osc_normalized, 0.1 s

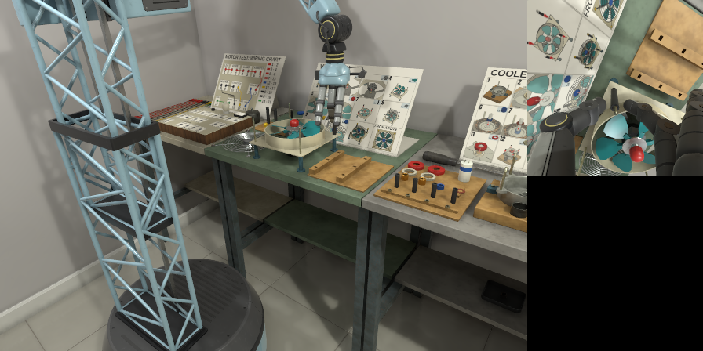R 544 -352 935, -3 -1 -100, -95 -30 3, 27, tips 0 -27 176, 30 118 163, 0 24 178, -30 118 162. Camera -541 -924 1322, 68 58 -45, 61 -79 -8

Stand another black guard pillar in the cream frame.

[0.000, 0.001, 0.013, 0.000, 0.000, 0.000, 0.63, 0.000, 0.000, 0.000, 0.000, 0.021, -0.024, 0.000, 0.000, 0.000, 0.000, 0.000, 0.000]
